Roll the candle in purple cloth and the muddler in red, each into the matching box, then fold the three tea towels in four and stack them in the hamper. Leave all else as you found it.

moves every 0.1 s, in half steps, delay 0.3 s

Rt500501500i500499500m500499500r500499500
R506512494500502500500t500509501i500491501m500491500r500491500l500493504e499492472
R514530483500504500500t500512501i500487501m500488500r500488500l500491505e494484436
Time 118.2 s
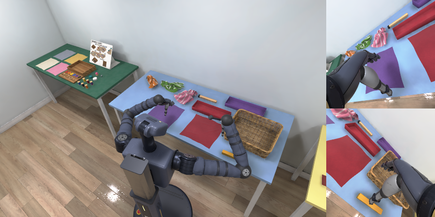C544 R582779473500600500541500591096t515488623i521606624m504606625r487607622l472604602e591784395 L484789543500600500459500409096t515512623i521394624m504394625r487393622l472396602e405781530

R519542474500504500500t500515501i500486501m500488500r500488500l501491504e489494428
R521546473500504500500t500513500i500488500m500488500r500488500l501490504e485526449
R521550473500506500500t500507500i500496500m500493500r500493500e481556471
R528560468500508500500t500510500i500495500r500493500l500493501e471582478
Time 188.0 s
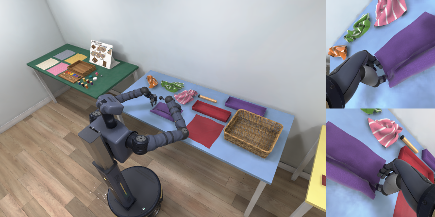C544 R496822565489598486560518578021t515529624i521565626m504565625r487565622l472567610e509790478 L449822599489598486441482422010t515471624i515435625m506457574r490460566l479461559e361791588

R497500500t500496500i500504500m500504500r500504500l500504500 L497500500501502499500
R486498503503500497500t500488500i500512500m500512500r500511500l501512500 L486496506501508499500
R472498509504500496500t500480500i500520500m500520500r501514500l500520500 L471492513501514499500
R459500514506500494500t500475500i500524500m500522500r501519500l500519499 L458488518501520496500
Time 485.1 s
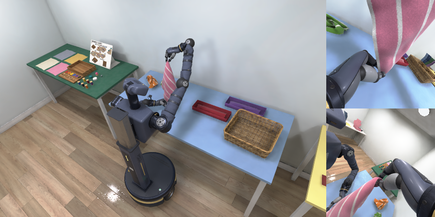C544 R492708599458591505410458511000t514538626i516553626m506545563r489543556l478542551e516727544 L487816583578527443441501420000t515460625i516447626m507456566r491460559l479460553e359832596

Lr500499499l500499499
Lm500499499
Lr500498499
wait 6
Le499496507
Le496476530
Le493458551
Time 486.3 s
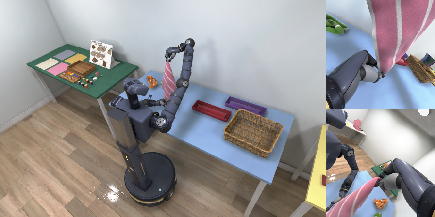C544 R492708599458591505410458511000t514538626i516553626m506545563r489543556l478542551e516727544 L487816583578527443441501420000t515460625i516447626m507455563r490457556l478458551e359832596

Le495448557
L500502497
hold
hold
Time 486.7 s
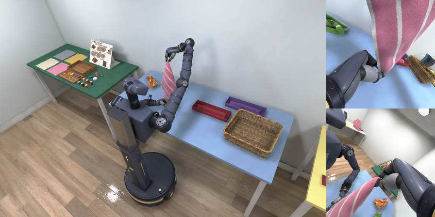C544 R492708600458591505410458511000t514538626i516553626m506545563r489543556l478542551e515726544 L487816583578527443441501419000t515460625i516447626m507455563r490457556l478458551e359829600

hold
hold
B498500500
B489500500
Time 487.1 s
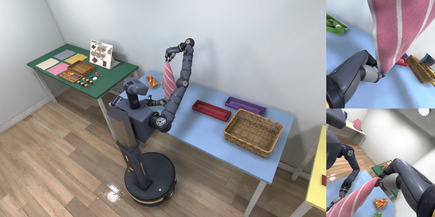C544 R492709600458591505410458511000t514538626i516553626m506545563r489543556l478542551e516727543 L487816583578527443441501420000t515460625i516447626m507455563r490457556l478458551e359829599

B474500500
B461500501
B457500501
B463500500
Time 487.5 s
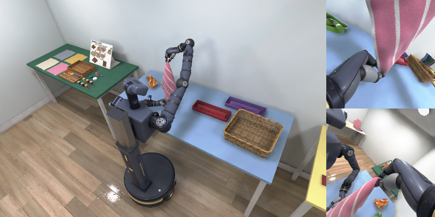C544 R491709599458590504410457511000t514538626i516553626m506545563r489543556l478542551e515727542 L486817581577527443441501420000t515460625i516447626m507455563r490457556l478458551e358829598

B477500500
hold
hold
hold
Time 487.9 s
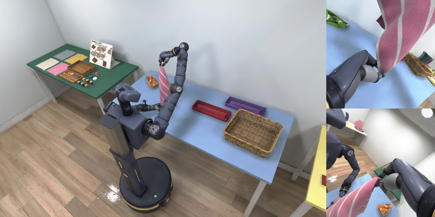C544 R479708583458591505410458510000t514538626i516553626m506545563r489543556l478542551e505727529 L474816566578527443441502420000t515460625i516447626m507455563r490457556l478458551e348829584

hold
hold
hold
R503502503
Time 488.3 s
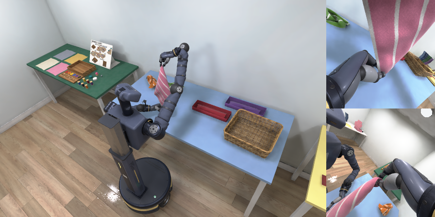C544 R480709584458591504410458511000t514538626i516553626m506545563r489543556l478542551e504727527 L475816567578527443441501419000t515460625i516447626m507455563r490457556l478458551e347829583

hold
hold
hold
hold
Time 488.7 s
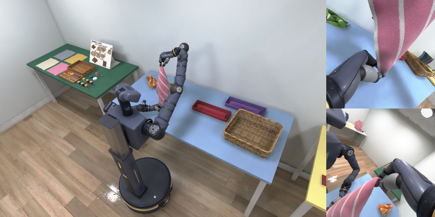C544 R480709584458591505410458511000t514538626i516553626m506545563r489543556l478542551e504727527 L475816567578527443441501419000t515460625i516447626m507455563r490457556l478458551e347829583

hold
hold
hold
hold
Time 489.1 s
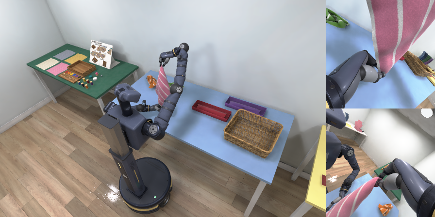C544 R479709584458591505410458511000t514538626i516553626m506545563r489543556l478542551e504727527 L475816567578527443441501419000t515460625i516447626m507455563r490457556l478458551e347829583

hold
hold
hold
hold
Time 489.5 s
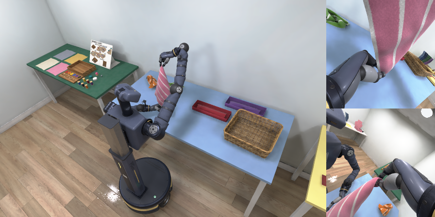C544 R479709584458591505410458511000t514538626i516553626m506545563r489543556l478542551e504727527 L475816567578527443441501419000t515461625i516447626m507455563r490457556l478458551e347829583

hold
hold
hold
hold
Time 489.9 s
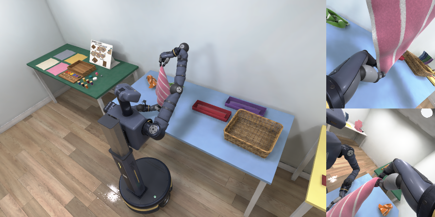C544 R480709584458591505410458511000t514538626i516553626m506545563r489543556l478542551e504727527 L475816567578527443441501419000t515461625i516447626m507455563r490457556l478458551e347829583

hold
hold
hold
hold
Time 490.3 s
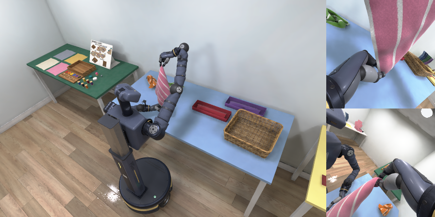C544 R480709584458591505410458511000t514538626i516553626m506545563r489543556l478542551e504727527 L475816567578527443441501419000t515461625i516447626m507455563r490457556l478458551e347829583

hold
hold
hold
hold
